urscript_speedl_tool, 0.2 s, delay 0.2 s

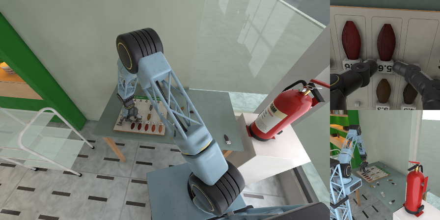R -250 878 593, 0 100 0, -99 0 12, 22, tips 0 -24 175, 30 99 175, 0 22 177, -30 95 176. Camera 916, 0 78 62, 100 0 0

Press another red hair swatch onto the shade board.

speedl(in_tool([-0.001, 0.001, -0.005, 0.00, 0.00, 0.00]), a=5)
rq_move(208)
set_thumb([0.000, -0.013, 0.001])
set_index([0.000, 0.000, 0.000])
set_middle([0.000, 0.020, 0.001])
set_ring([0.000, 0.000, 0.000])
